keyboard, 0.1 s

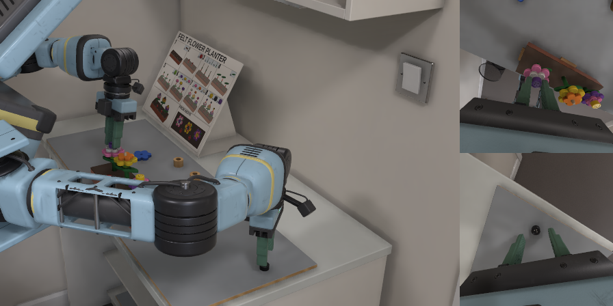R 84 731 1026, 0 100 0, -28 0 -96, 48. L -292 652 1390, -13 98 -14, 71 0 -70, 20. Base. Camera 784, 1 44 90, 100 -1 0

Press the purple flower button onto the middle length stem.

L> f1 s1 x20
